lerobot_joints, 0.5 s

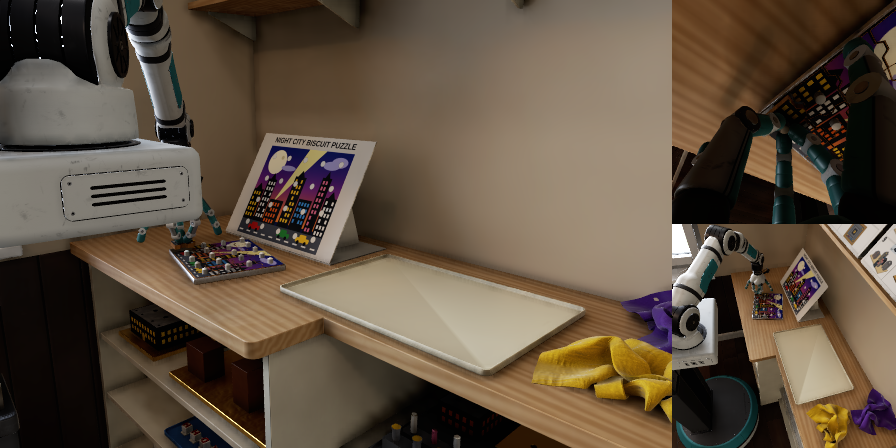R joints -58 62 72 0 46 163, 400 552 46, 0 -1 -100, -25 -97 1, 7, tips 0 -11 145, 89 -29 145, 7 10 146, -7 9 145, -90 -29 145. Torso joints 776. Base. Camera -81 -649 371, 60 77 -23, 79 -62 0
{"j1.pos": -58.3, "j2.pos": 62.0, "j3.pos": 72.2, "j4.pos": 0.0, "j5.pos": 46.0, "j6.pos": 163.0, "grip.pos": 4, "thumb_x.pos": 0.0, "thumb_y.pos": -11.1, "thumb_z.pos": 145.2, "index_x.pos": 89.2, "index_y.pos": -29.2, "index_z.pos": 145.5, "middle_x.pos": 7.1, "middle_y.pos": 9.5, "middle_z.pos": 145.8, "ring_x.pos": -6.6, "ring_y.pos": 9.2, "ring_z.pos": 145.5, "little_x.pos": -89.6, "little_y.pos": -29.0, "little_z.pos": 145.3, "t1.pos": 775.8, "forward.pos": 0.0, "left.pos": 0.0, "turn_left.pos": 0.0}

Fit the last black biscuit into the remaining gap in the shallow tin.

{"j1.pos": -58.3, "j2.pos": 62.1, "j3.pos": 72.8, "j4.pos": 0.0, "j5.pos": 44.9, "j6.pos": 163.0, "grip.pos": 0, "thumb_x.pos": 0.0, "thumb_y.pos": -2.3, "thumb_z.pos": 139.7, "index_x.pos": 89.5, "index_y.pos": -29.2, "index_z.pos": 145.1, "middle_x.pos": 1.4, "middle_y.pos": 3.3, "middle_z.pos": 141.4, "ring_x.pos": -0.2, "ring_y.pos": 2.1, "ring_z.pos": 139.8, "little_x.pos": -90.2, "little_y.pos": -29.2, "little_z.pos": 144.8, "t1.pos": 775.7, "forward.pos": 0.0, "left.pos": 0.0, "turn_left.pos": 0.0}
